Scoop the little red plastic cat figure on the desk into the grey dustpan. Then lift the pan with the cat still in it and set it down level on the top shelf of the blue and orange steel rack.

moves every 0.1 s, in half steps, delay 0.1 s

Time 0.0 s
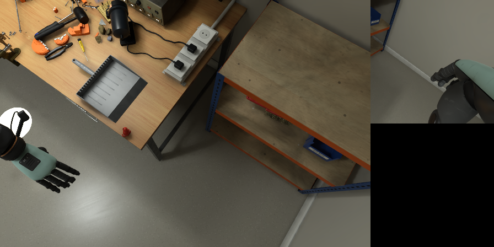C573 R404700276500600500582500443096t515488623i526605624m505606625r484606622l460602603e318692315

hold
R502500501
R507502504501500498500
R519504508504498493500
R530506512507498490500
R542508515509498487500
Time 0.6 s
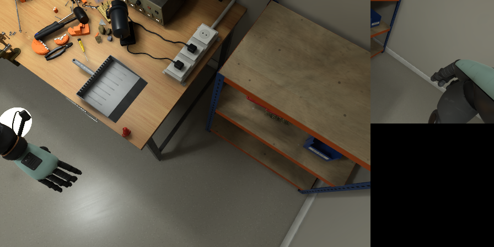C573 R407700277503600502582499443096t515488623i526605624m505606625r484606622l460602603e318692315

R552508517509498482500
R559510518511500479500
R564512516512500477500
R568514516511502476500
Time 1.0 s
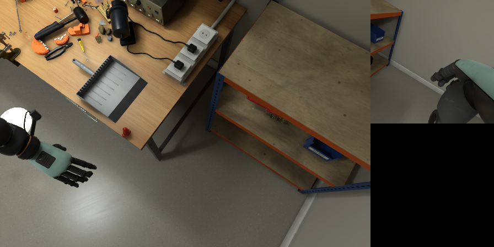C573 R420702281516598510582492444096t515488623i526605624m505606625r484606622l460602603e320692315

R569514512507506474500
R565518505505510473500
R562522495502514471500
R556526489498518474500
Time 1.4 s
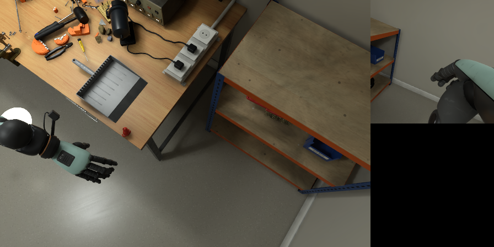C573 R436706283535593514577480439096t515488623i526605624m505606625r484606622l460602603e321691316

R542530484492522477500
R533532477486524479500
R520536472482526483500
R507534470478526486500
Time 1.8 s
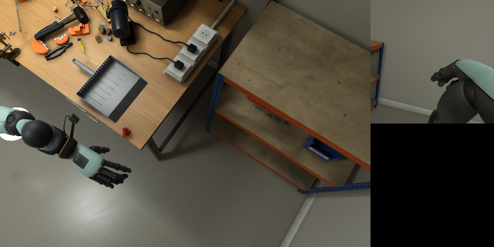C573 R445712279551586501562464430096t515488623i526605624m505606625r484606622l460602603e323691317

R494530469473526490500
R482528470470526493500
R476520473466524495500
R469514477467522498500
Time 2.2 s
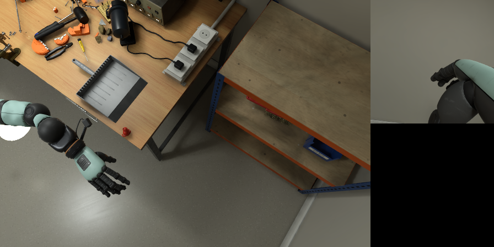C573 R443718271554580474545446429096t515488623i526605624m505606625r484606622l460602603e324691319

R466508479468522501500
R466502484467520503500
R467498489470516502500
R470496493476512503500
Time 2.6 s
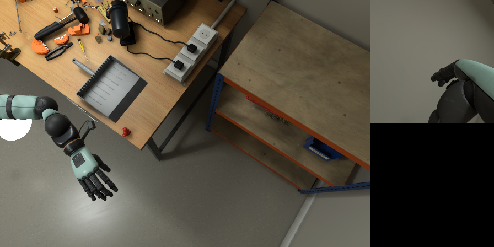C573 R435719266548570447535429439096t515488623i526605624m505606625r484606622l460602603e325691321

R475496496479510505500
R480494499483508502500
R487496500490504502500
R494500499495502502500
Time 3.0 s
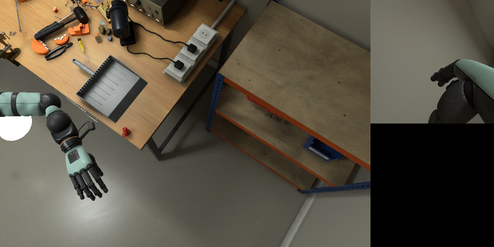C573 R430718265543562434533422447096t515488623i526605624m505606625r484606622l460602603e325691321

hold
hold
hold
hold
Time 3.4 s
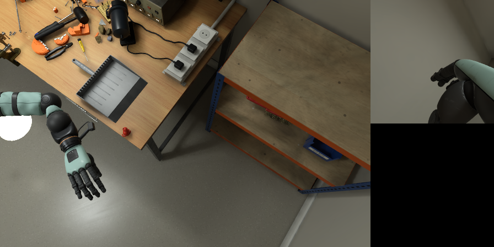C573 R430718265542561433533421448096t515488623i526605624m505606625r484606622l460602603e325691321

B495503506
B486509518
B476516531
B468522542
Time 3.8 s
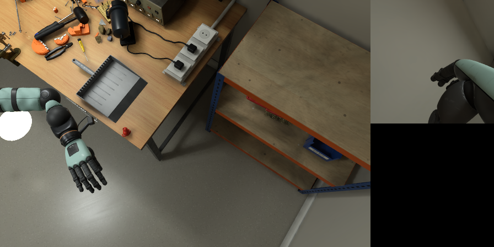C573 R430718277545561435536421450096t515488623i526605624m505606625r484606622l460602603e323691328

B460527551
B453530559
B449532565
B446534568
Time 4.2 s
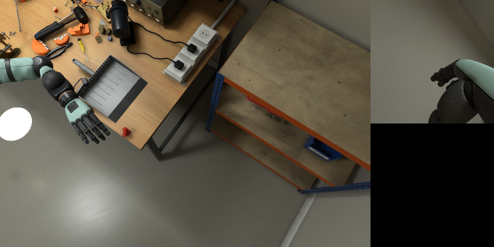C573 R426718320556561444544421457096t515488623i526605624m505606625r484606622l460602603e312691352

B445535569
B446533568
B450531564
B455529558
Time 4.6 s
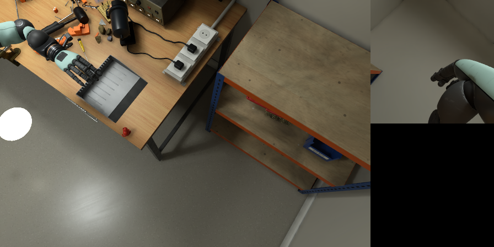C573 R411718369566561457552421467096t515488623i526605624m505606625r484606622l460602603e293691377

B461525550
B469520540
B478515529
B488509516
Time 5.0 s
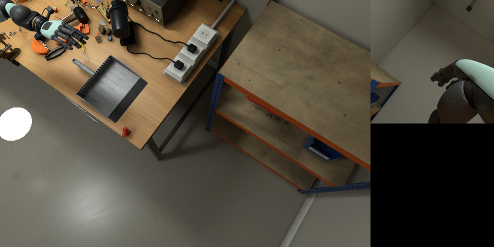C573 R397718398571561466555421474096t515488623i526605624m505606625r484606622l460602603e279691390

hold
hold
hold
hold
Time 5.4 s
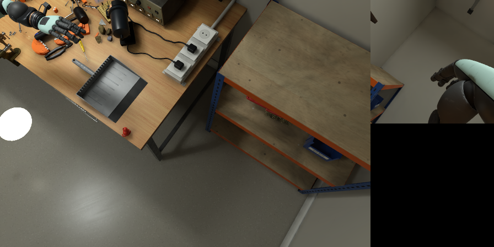C573 R396718399572561467556421474096t515488623i526605624m505606625r484606622l460602603e278691390

hold
R500502500
R500510500e500510500
R500522500e500524500
R500536500e500536500
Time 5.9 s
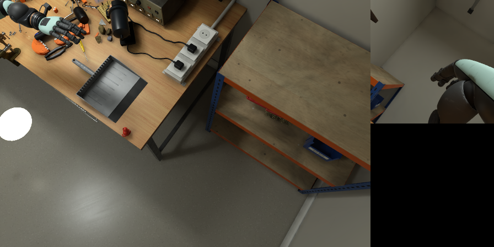C573 R396720399572561467556421474096t515488623i526605624m505606625r484606622l460602603e278693391

R500546500e502540501
R500552500e504540502
R500546500e502540501
R500540500e500540500
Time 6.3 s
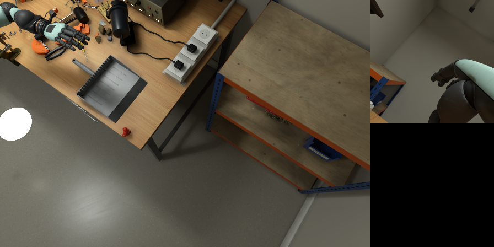C573 R396731399572561467556421474096t515488623i526605624m505606625r484606622l460602603e278702391

R500538500e500540500
R500540500e500540500
R500540500e500540500
R500538500e500540500
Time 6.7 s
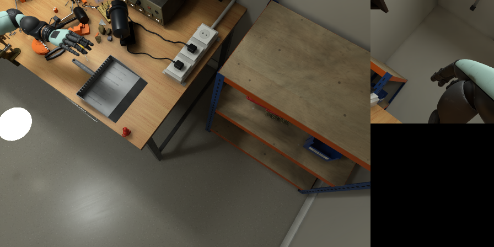C573 R396740399572561467556421474096t515488623i526605624m505606625r484606622l460602603e278711391

R500538500e500540500
R500540500e500540500
R500538500e500540500
R500538500e500540500
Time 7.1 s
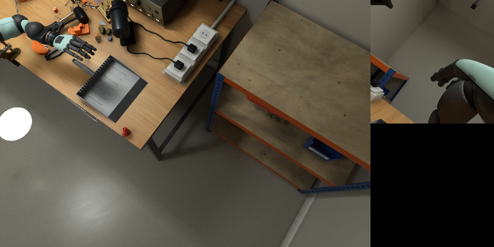C573 R396748399572561467556421474096t515488623i526605624m505606625r484606622l460602603e278720391

R500532500e498540499
R500520500e496534498
hold
hold
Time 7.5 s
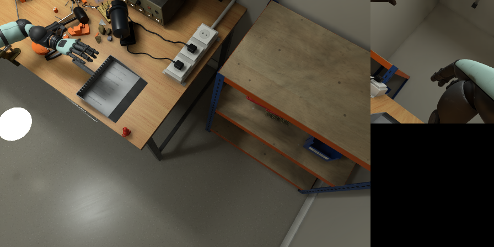C573 R396753399572561467556421474096t515488623i526605624m505606625r484606622l460602603e278727390

hold
hold
hold
R500504500t500502501i500498501m500498500r500498500l500498501
R500506500501500503500t500505501i499495501m500494500r501494500l501496502
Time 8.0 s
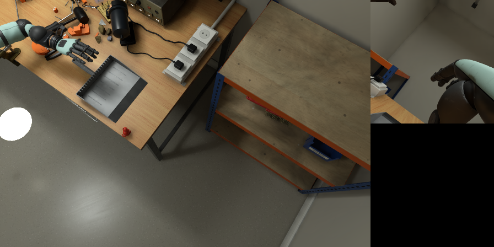C573 R396753399572561467556421474096t515488623i526605624m505606625r484606622l460602603e278726391

R501508498503500504500t500508501i499491501m500491500r501491500l501494503
R501510498503500506500t500510501i499490500m500489500r501490500l501494503
R502516496502500508500t500511500i499490500m500489500r501490500l501494503
R502518496502500508500t500511500i499490500m500489500r501490500l501493503
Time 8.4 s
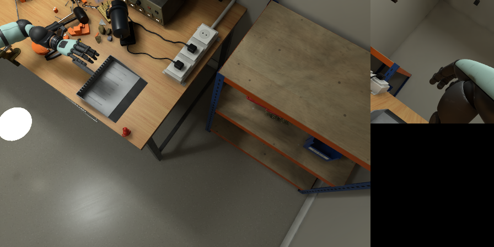C573 R396755399569565468559424473081t515498625i525594626m505595625r485595622l462595607e278726390

R502516496505500507500t500511500i499490500m500489500r501489500l502492502
R502516496505500507500t500511500i499490500m500489500r501489500l502491501
R502518496504500509500t500511500i499490500m500490500r501490500l502490500
R502518496504500509500t500510499i500495499m500498499r500495500l502493500
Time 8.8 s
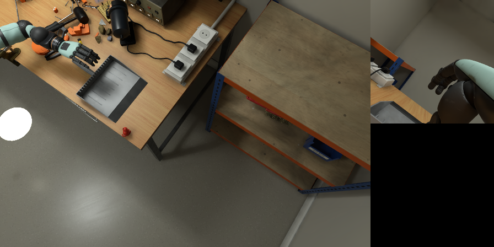C573 R397759398565569470563428471054t515512625i524581626m505581625r486582622l464584609e278726390

R504516497504500509500t500498500i500499500m500499500r500499500l500499500
R502518496502500508500t500498500i500499500m500498500r500498500l500498500
R502518496502500508500t500503500i500498500m500499500l501497500
R502518496504500509500t501522496i499489498m500496499
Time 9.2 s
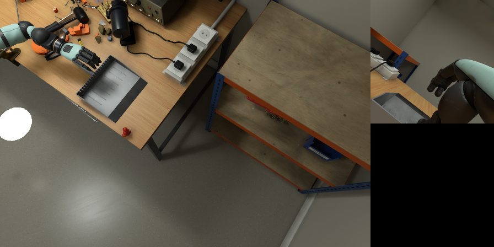C573 R397763397561574472568433469048t515515624i523578625m505578625r486578622l465579609e279726390

R503518499505500507500t500501500i500499500m500499500l500499500
R501522498503500506500t500495501
R501526498
R500530500501500503500
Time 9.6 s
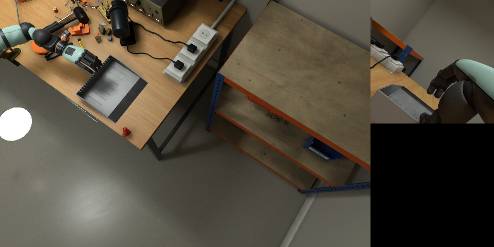C573 R397768397556578474571438467042t515519624i523575625m505576625r487577622l466577609e280726390

R499532502
R499534502
R498532499
R498526499
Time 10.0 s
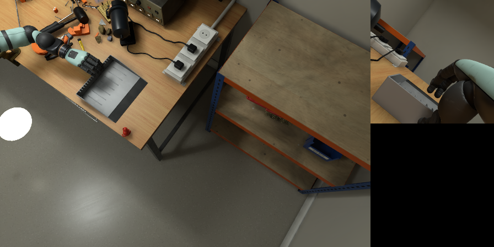C573 R397775397556579474571438467044t515517625i523576625m505577625r487577622l466577609e282726392

R500518500
R501512503
hold
hold
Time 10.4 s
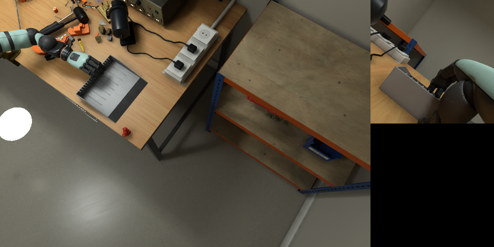C573 R397779397556579474571438467044t515517625i523576625m505577625r487577622l466577609e283725393

hold
R500498500t500503499i500497500m500497500r500497500l501497500
R500496500t500506499i500498500m500499500r501494500l501494500
Rt500502500i500499500r500499500l500498500
Rt500503500i500497500m500497500r500497500l501497500
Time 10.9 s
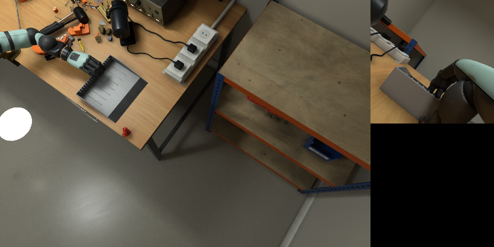C573 R397778397556579474571438467038t515521624i523574625m505575625r487572622l466573609e283725392

Rt500503500i500495500m500495500r500495500l501495500
Rt500504500l501495500
Rt500504500i500495500m500495500r500495500l501495500
Rt500503500i500495500m500496500r500495500l501495500
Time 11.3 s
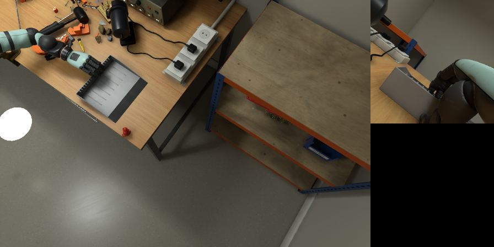C573 R397778397556579474571438467030t515525624i522569625m505570625r487567622l467568609e283725392

Rt500504500i500495500m500496500r500495500
Ri500495500m500495500r500494500l501495500
Rt499504500i500495500r500494500l501496500
Rt499504500i500495500m500495500r500494500l501495500
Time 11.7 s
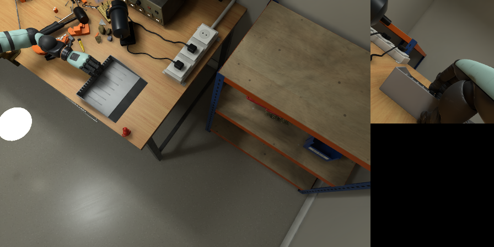C573 R397778397556579474571438467020t515528624i522562625m505564625r488560622l469562609e283725392

Rt500504500i500495500m500495500r501494500l501495500
Rt500504500i500495500m500495500r501494500l501495500
Rt500502500i500495500m500495500r501494500l501495500
Rt500499500i499495500m500495500l501495500
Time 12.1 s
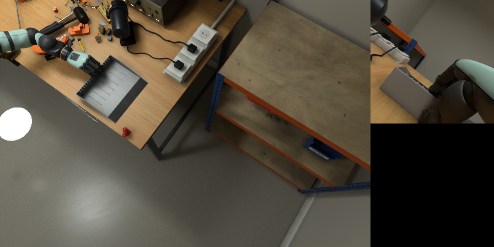C573 R397778397556579474571438467010t515532625i521556626m505558625r489553622l470557609e283725392

Rm500495500l500500499
Ri500500499m500495500l500501500
Rt500504499i500497499m500499500r500499500l500499500
Rt501513497i499492498m500499499r500497500l500501500
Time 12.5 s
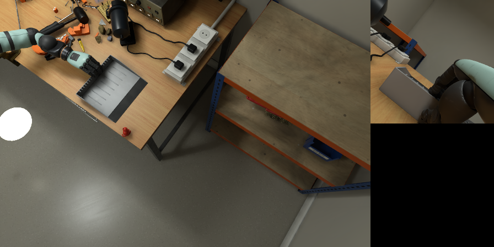C573 R397778397556579474572439467008t515531624i521555625m505553625r489551622l470556609e283725392

Rt502521494i499487496m500497498l500498500
Rt503524491i499484493m500496497l500498499
R498496499
R500488500497500496500t502523491i499484494m500497499r500495498l500498499
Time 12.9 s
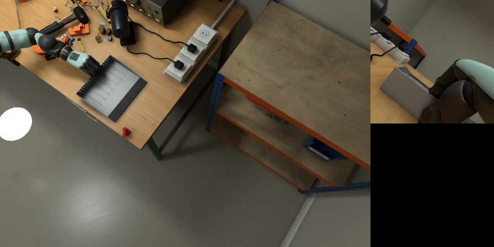C573 R397778397555579474572439467000t515536623i521552625m505551623r489549622l470555609e282725392

R499474497495498493500i499487495m500496499l500499500
R496460498492498489500t502521492l499500500
R493448492488496484500
R491440491484494483500
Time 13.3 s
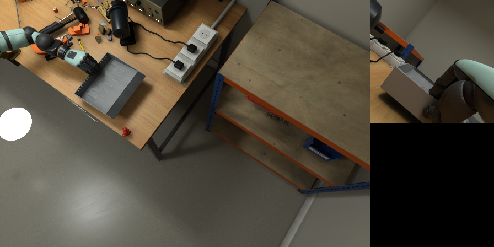C573 R396770397561574471568432471000t515535624i521551625m505549624r489547622l470554609e279726390

R489440487482494483500
R488448489481494485500
R491462491486494488500
R495476493491496491500
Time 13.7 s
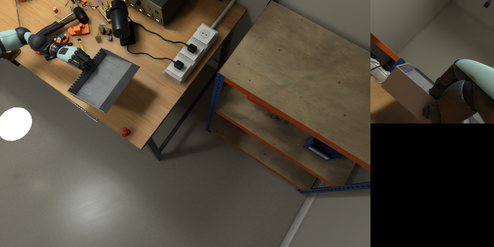C573 R394759394570563466562423483000t515536624i521551625m505549624r489547622l470555609e273727386

R498488495
hold
R502498501498500499500
hold
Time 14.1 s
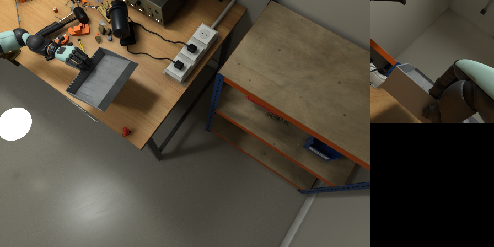C573 R394757393571562465560422485000t515536624i521551625m505549624r489547622l470555609e272727385

hold
B500496503
B499490509
R499500497496500498500 B497483515
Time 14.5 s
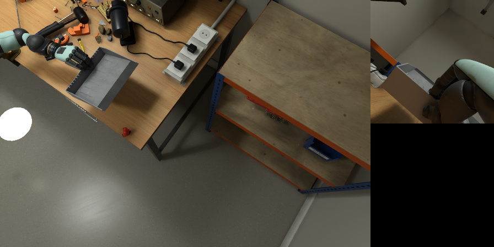C573 R394757393571562466561422485000t515536624i521551625m505549624r489547622l470555609e272727383

B495477521
B494470528
B494464534
B494458539
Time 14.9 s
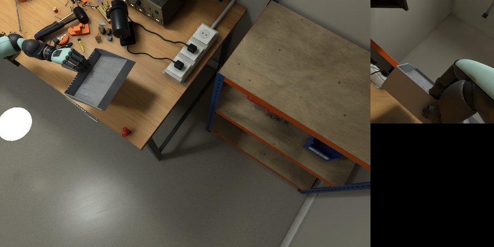C573 R389757391574561472561421491000t515536624i521551625m505549624r489547622l470555609e269727371

B493453543
B492448548
B491444552
Rt501521492i499488495m500497498r500496498 B491439556
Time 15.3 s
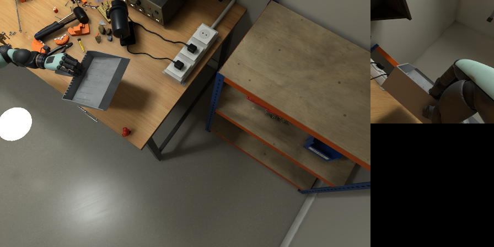C573 R383757386577561483562421500000t515536624i521551625m505549624r489547622l470555609e267727349

B491436559
B491434561
B490432563
B490430565
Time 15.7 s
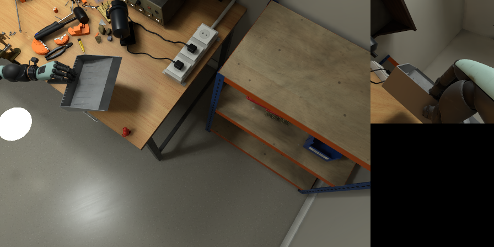C573 R376757379579561497561421512000t515535624i521551625m505549623r489547622l470555609e269727321

B490429566
B491429565
B491430564
B490432563
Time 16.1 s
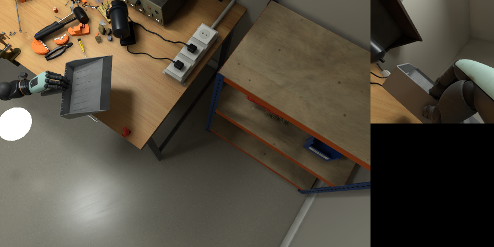C573 R370757369578561513557421524000t515535624i521551625m505549623r489547622l470555609e276727292

B490433562
B491436559
B491440556
B492444553
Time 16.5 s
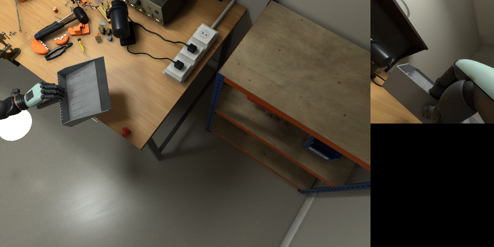C573 R366757360575561527552421534000t515535624i521551625m505549623r489547622l470555609e288727266

B492448549
B493452544
B493458538
B494464533
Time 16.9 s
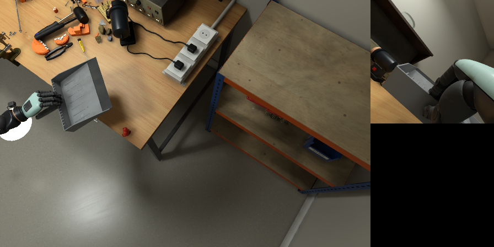C573 R365757352570561537547421540000t515535624i521551625m505549623r489547622l470555609e300727249

Rt500521492 B495470528
B496477522
B497484516
B498490510
